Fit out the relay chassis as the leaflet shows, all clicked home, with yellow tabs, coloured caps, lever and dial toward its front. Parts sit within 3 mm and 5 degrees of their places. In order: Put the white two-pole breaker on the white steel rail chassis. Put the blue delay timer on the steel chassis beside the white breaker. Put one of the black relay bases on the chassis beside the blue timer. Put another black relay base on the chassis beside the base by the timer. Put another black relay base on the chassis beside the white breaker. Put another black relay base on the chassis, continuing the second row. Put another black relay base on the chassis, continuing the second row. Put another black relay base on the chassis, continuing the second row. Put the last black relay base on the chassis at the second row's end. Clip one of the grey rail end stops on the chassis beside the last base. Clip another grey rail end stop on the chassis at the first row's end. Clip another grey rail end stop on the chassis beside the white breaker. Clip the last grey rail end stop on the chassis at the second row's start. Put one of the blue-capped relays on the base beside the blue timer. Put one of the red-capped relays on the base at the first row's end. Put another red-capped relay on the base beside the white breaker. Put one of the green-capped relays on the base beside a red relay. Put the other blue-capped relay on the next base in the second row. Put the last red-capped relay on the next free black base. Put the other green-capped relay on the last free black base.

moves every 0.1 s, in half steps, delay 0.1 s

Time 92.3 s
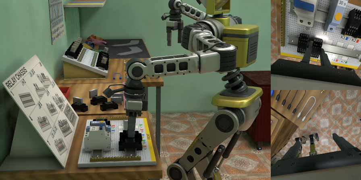C515 R557569754500600500557500582110e619544776 L495606523491600500495500600028e571546537

L497502499
L494502501502500499500
L493504499501500493500
L495506498500500487500
L497508499499500489500
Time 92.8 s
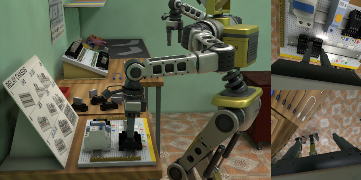C515 R557569754500600500557500582110e619544776 L495607523494600501495499600028e568546537

L500510500499500494500
L502508499
L502508499
L500502500
L500496500
